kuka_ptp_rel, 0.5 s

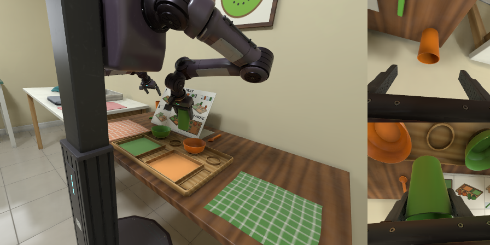R joints 59 34 -99 129 -72 -70 160, 343 -46 169, 55 14 -82, -24 97 0, 64. L joints 7 44 7 82 -44 -40 61, 592 504 181, 62 16 -77, -25 97 -1, 110. Torso joints 844. Base. Camera -315 -597 415, 73 61 -31, 66 -75 7

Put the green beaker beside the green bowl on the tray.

R: PTP_REL {A1 5.01, A2 -8.29, A3 -17.07, A4 -9.64, A5 27.49, A6 -0.38, A7 -12.61}
R: GRIP(53.9)
L: PTP_REL {A1 0.02, A2 -0.01, A3 0.00, A4 0.12, A5 -0.06, A6 -0.13, A7 0.08}
